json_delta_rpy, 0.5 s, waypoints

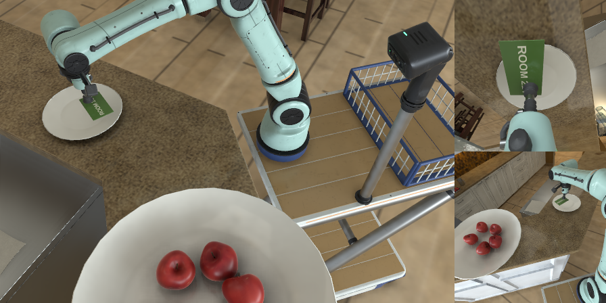R 806 -82 85, 0 0 -100, 85 52 0, 0. Camera 680 713 817, -17 -59 -79, -96 28 0

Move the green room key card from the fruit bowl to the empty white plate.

{"arm": {"position": {"x": 43.3, "y": -64.9, "z": -41.0}, "rotation": {"roll": -0.2, "pitch": -0.1, "yaw": 0.0}}}
